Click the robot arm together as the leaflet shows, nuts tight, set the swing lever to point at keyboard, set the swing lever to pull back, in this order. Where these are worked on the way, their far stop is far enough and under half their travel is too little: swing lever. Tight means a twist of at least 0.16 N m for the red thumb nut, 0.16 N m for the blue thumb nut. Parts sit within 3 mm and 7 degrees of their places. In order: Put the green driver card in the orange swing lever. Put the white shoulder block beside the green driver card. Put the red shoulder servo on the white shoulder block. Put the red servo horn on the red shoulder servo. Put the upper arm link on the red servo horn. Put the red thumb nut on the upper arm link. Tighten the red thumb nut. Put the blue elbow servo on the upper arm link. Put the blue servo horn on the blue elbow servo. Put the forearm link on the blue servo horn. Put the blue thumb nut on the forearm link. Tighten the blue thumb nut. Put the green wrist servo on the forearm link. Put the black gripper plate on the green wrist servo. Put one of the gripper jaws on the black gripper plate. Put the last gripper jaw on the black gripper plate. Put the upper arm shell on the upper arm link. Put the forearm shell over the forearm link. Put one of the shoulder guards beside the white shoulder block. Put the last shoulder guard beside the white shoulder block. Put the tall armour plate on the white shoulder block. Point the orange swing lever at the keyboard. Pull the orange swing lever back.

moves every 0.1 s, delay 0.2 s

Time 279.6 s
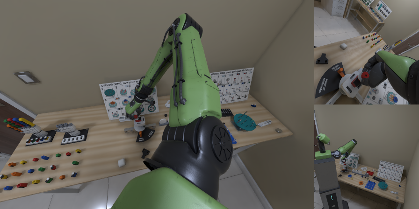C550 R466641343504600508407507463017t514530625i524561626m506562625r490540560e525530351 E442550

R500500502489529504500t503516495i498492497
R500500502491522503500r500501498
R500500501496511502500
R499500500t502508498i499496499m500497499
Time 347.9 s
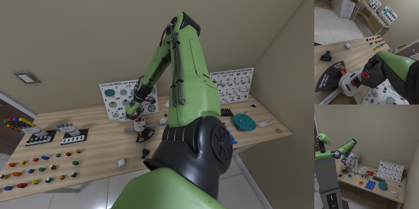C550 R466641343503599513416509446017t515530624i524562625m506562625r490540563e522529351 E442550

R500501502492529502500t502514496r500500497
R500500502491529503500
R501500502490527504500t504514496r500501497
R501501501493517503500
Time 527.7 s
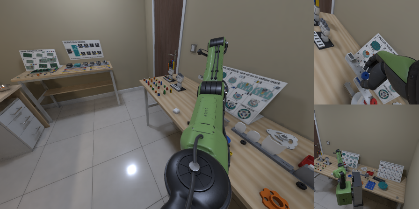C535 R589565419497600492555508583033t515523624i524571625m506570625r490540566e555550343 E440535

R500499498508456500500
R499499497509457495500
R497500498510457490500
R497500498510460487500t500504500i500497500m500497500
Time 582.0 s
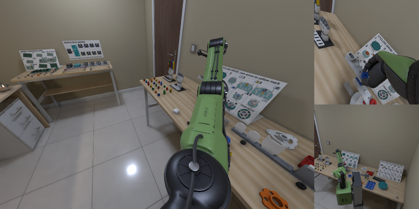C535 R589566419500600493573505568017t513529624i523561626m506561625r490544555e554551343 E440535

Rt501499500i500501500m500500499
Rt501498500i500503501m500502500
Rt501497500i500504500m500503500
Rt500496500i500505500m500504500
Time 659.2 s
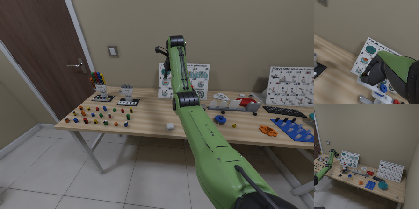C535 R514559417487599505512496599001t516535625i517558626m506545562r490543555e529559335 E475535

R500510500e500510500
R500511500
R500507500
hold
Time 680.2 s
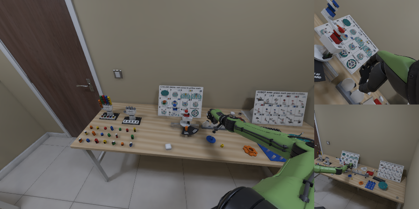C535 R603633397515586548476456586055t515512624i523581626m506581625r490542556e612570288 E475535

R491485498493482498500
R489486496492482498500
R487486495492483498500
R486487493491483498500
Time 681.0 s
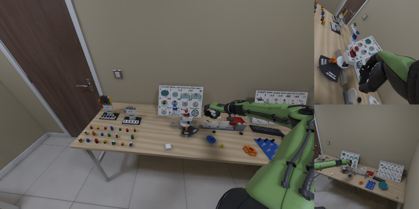C535 R594622394499595531433476570055t515512624i523581626m506581625r490542556e605548300 E475535

R483488488487485498500
R482488487487486499500
R482488486486486499500
R482488485486486498500
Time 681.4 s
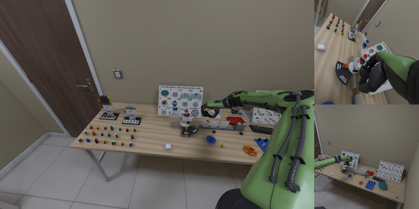C535 R587617388496599513418489557055t515512624i523581626m506581625r490542556e598541307 E475535

R486490488489489498500
R493494493494495499500
hold
hold
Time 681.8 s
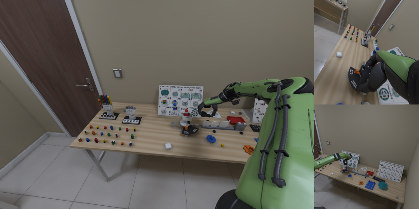C535 R581612382498600495410500543055t515512624i523581626m506581625r490542556e592537312 E475535

hold
R499498500e500495500
R499491500e500488500
R499482499e500481500
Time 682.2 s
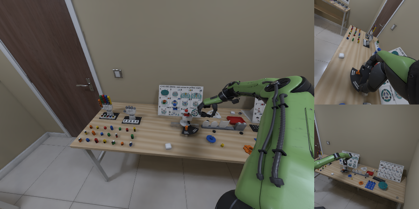C535 R581612382498600495410500543055t515512624i523581626m506581625r490542556e591537312 E475535

R500476499e500477500
R500473499e500476500
R500475500e500477500
R499481500e500479500
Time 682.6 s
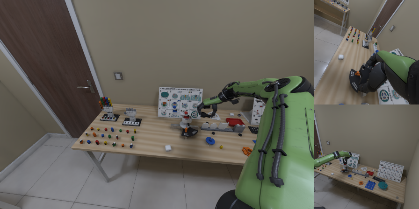C535 R581612382498600495410500543055t515512624i523581626m506581625r490542556e591536312 E475535

R499490500e500487500
hold
hold
hold
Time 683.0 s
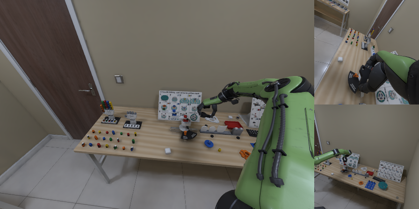C535 R581613382498600495410500543055t515512624i523581626m506581625r490542556e592538312 E475535

R500499500
hold
B504500506
B512500521
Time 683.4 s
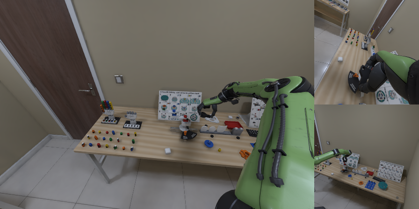C535 R581613382498600495410500543055t515512624i523581626m506581625r490542556e592537312 E475535

R498500502 B522501540
B531502556
R494501505 B536502564
B537502564
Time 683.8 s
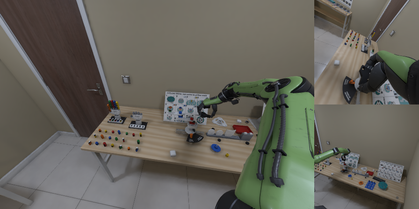C535 R580612382497600495410500543055t515512624i523581626m506581625r490542556e591537313 E475535

B534502559
B528501549
B518501532
R502499498 B508500515
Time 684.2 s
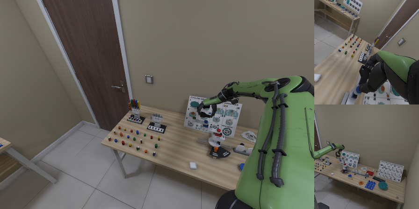C535 R580613382498600495410501543055t515512624i523581626m506581625r490542556e592537312 E475535

R503499496 B501500511
R504499496 B499500516
B499500520
hold
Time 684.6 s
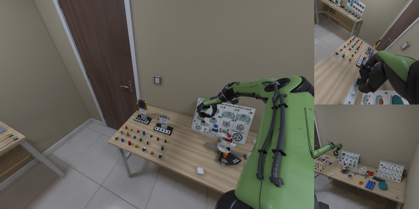C535 R580613382498600495410500543055t515512624i523581626m506581625r490542556e591538313 E475535

R498500502
hold
Rt499512499i500494500m500495500r500501500
hold
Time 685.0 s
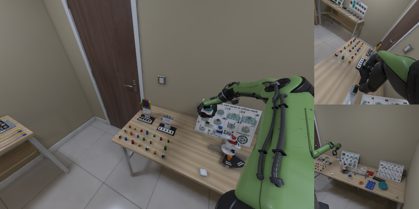C535 R581613382498600495410500543055t515512624i523581626m506581625r490542556e592537312 E475535

hold
hold
hold
hold
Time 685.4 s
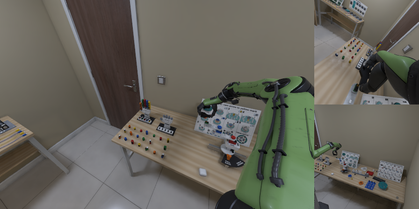C535 R581613382498600495410500543055t513512624i524581626m507582626r490543556e592537312 E475535

R500500499t502512499i500493499m499493499
R500505500e500505500
R499511500e500511500
R500514500e500514500
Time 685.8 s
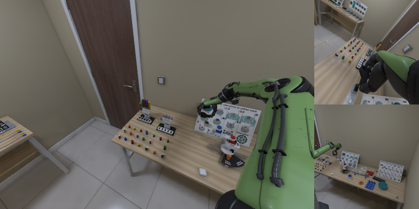C535 R581613382498600495410500543055t514512624i524581626m506581626r490543556e592538312 E475535

R500509500e500510500
hold
hold
hold
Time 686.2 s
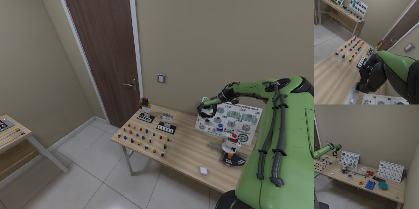C535 R581613382498600495410500543055t514512624i524581625m506581626r490543556e591537312 E475535

hold
hold
R500500502
R499501502501500499500e498500501
R499506502502500498500
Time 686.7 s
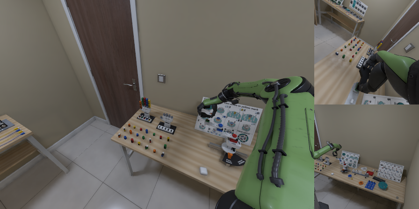C535 R581613382498600495410500543055t514512624i524581625m506581626r490543556e591538312 E475535

R499511500503500498500
R500510499
hold
R500500500
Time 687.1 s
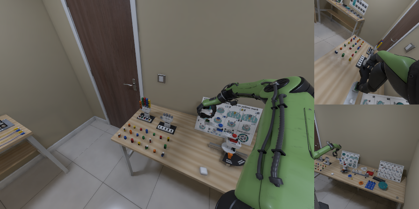C535 R581616383500600497410501543055t514512624i524581625m506581626r490543556e592538312 E475535

Rt502512499i499494500m500494499
hold
R499501499501500500500
R499502499502500501500
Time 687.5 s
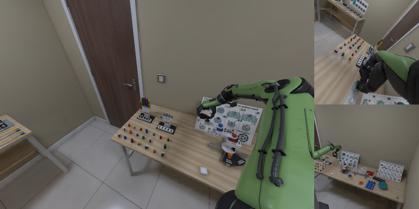C535 R581616383500600498410501543055t515512624i524581626m506581626r490543556e592538312 E475535

R499502499502500501500
hold
hold
hold
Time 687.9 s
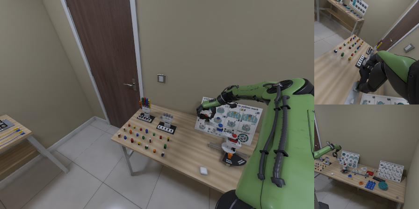C535 R580617382499600500410499543055t515512625i524581626m506581626r490543556e593538311 E475535

R500501500
R500504500e500504500
R500506500e500506500
R500504500
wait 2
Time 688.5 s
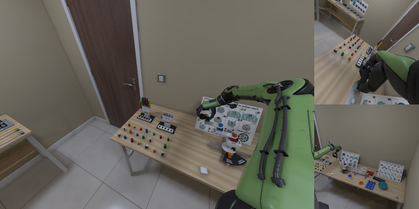C535 R580617383499600500410499543055t515512624i524581626m506581626r490543556e593539312 E475535

hold
hold
R500497499e501497500
R500494499t499512499i499493499m501494499e501494500
R500495500
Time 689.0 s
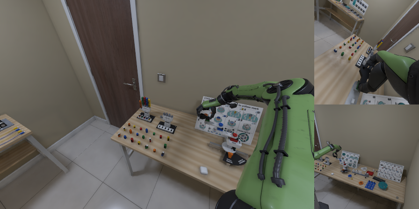C535 R580617383499600500410499543055t516512624i524581626m506581626r490543556e593538312 E475535

hold
hold
R500498500
R500497500500499500500
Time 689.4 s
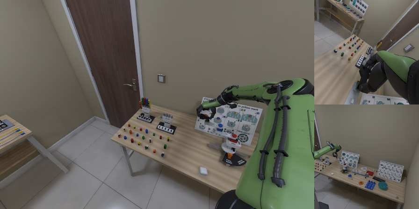C535 R580617383499600500410499543055t514512624i523581625m507581626r490543556e593539311 E475535

hold
hold
Rt502512499
hold
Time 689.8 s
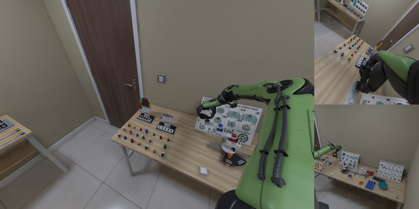C535 R580616383499600500409499542055t514512624i523581625m507581626r490543556e593538311 E475535

R500500500
R500503500
R500507500e500507500
R500508500e500509500
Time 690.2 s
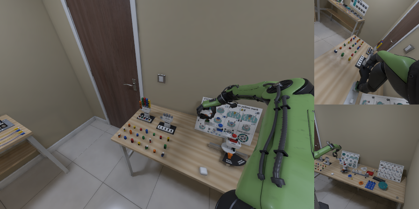C535 R581617383499600500409499542055t515511625i523581625m507581626r490543556e593538311 E475535

hold
R500501500
hold
hold
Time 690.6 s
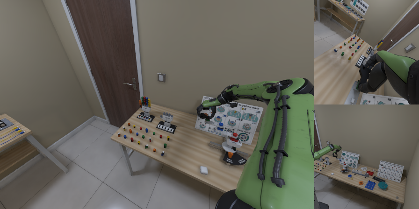C535 R581616383499600500409499542055t516512624i524581625m507581626r490543556e593538312 E475535

hold
R500504500
R500508500e500507500
R500512500e500512500
R501511500e500511500
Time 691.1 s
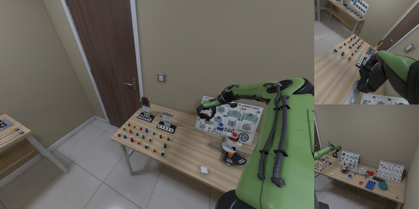C535 R581616383499600500409499542055t516512624i524581625m507581626r490543556e593539312 E475535

hold
R500504499t499512499i500494500m499494499
Rt498512499i500495500m499495499
hold
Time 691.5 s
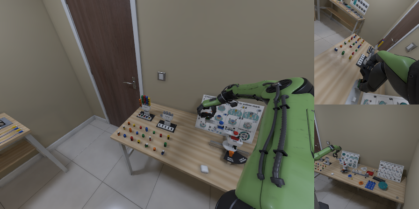C535 R581615383499600500409500542047t516515624i523577625m507577625r490543556e592538312 E475535

Rt499512499i500495499m500495499
R499502500
R499499500t499513499e502496499
R499496500e502493499
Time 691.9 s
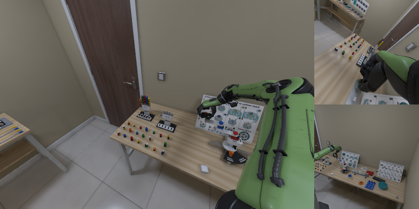C535 R581615383500600500409500542046t515515624i524576625m506576625r490543556e592538313 E475535

Re502494499
hold
hold
hold
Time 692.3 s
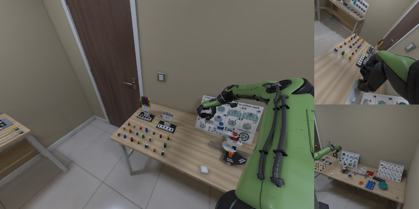C535 R581616383499600500409500542046t515515624i524576625m507576625r490543556e592538312 E475535

hold
R498498500
R498492500e500492500
R499484500e500484500
R499480500e500479500
R499483499e500483500
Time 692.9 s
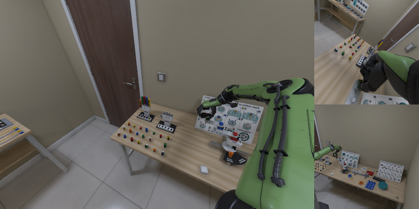C535 R580616383499600500409499542045t514517624i524577625m507577625r490543556e592537311 E475535

R500491499t501510499i499493499m500493498e500490500
hold
hold
hold
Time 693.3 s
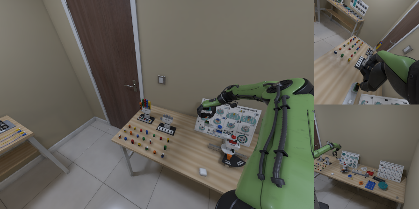C535 R581616383499600500409499542045t514517624i524577625m507577625r490543556e593538312 E475535

hold
R492502495498499501500
R485505490496497502500
R476509484493496503500t502510499
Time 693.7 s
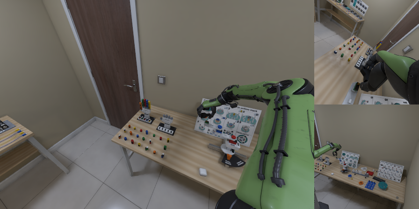C535 R580616382499600500409499542045t514517624i524577625m507577625r490543556e593538312 E475535

R469512478491495503500
R466516474491494504500
R467520472493494503500
R470526472496495502500
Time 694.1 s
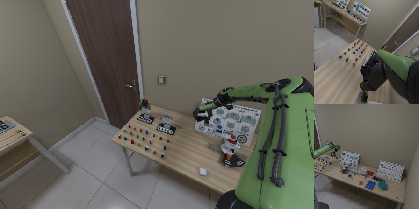C535 R570621375495599489407500536045t515518624i524577625m507577625r490543556e591537312 E475535

R473531473499496501500
R475532472501496500500
R476530471502496500500
R477526471502497500500
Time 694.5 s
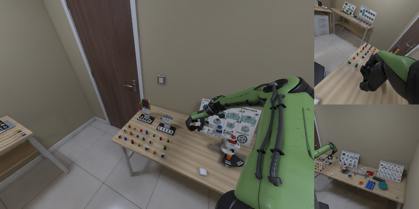C535 R558632363494599484405499530044t515518624i524577625m507577625r490543556e592539313 E475535

R480521473502497500500
R488512483
R496504493
hold
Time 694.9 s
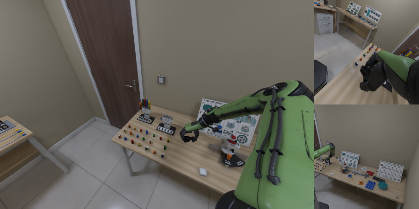C535 R549643352495599486403499525044t515518624i524577625m507577625r490543556e593541312 E475535

hold
R500500500
R500503500
R500509500e500509500
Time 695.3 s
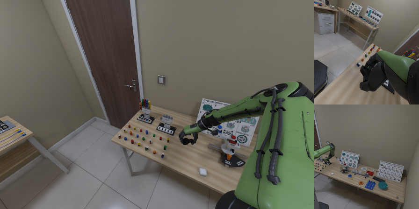C535 R548643351495599486403499525044t515518624i524577625m507577625r490543556e593541312 E475535

R500516500e500516500
R500523501e500521500
R500528501e499524501
R499529500e499524501
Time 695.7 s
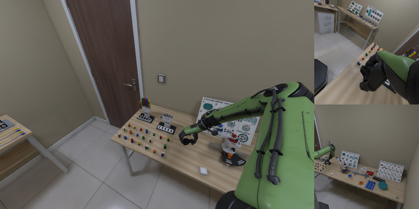C535 R549643351495599487403499525044t515518624i524577625m507577625r490543556e593541312 E475535

R499526501e500523500
R499524502e500523500
R499525502e500523500
R499524501e500523500
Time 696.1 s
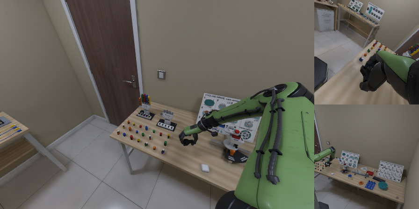C535 R549644351496599487403500525044t515518624i524577625m507577625r490543556e593541312 E475535

R499525501e500523500
R499524502e500523500
R499525501e500523500
R499524501e500523500
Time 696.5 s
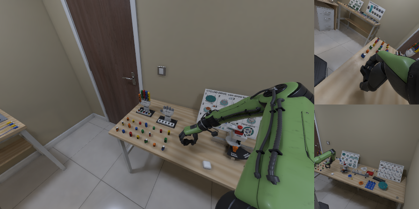C535 R549644351496599487403500525044t515518624i524577625m507577625r490543556e593541312 E475535

R499521501e500522500
R499515501e500518500
R499507501e500509500
hold
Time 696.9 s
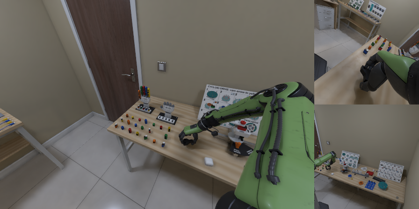C535 R549643351495599486403499525044t515518624i524577625m507577625r490543556e593541312 E475535

hold
hold
hold
R501501500
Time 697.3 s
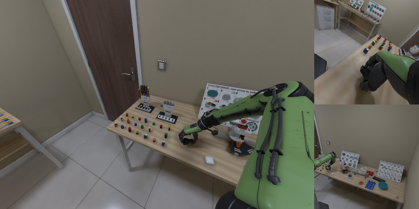C535 R548643351495599486403499525044t515518624i524577625m507577625r490543556e593541312 E475535

R501501499
R500501499
hold
hold
hold
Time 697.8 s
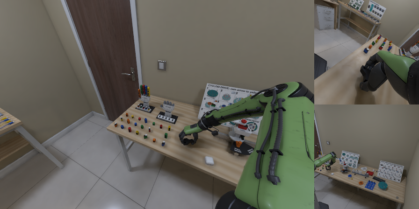C535 R549643351495599486403499525044t515518624i524577625m507577625r490543556e593541312 E475535

R500503500502500500500
R500507499505500499500
R500509499506500499500t500509499m499492497
R500509499506500499500
R500509499506500498500
